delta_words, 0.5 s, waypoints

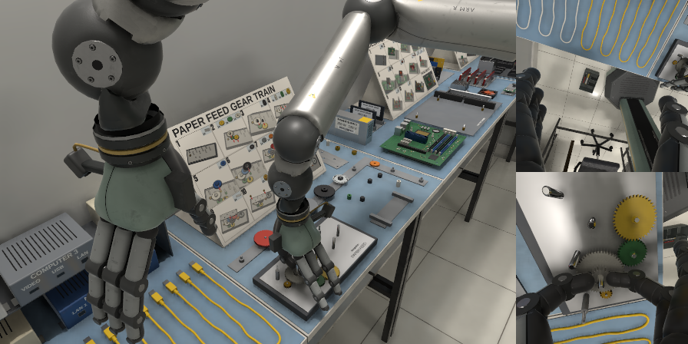R 52 590 522, 7 100 -1, 63 -5 -78, 11, tips 0 -17 128, 23 83 143, 0 12 130, -23 92 138. L -115 305 285, 0 100 0, 49 0 87, 126, tips 0 76 145, 23 -74 147, 0 -74 147, -23 -74 147. Base. Camera 1426, -3 55 84, 100 5 0

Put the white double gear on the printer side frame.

R down 4 tipaway 0 close 11t500502499i500500500m500496498r500500500 L right 0 tipaway 0 B500500500
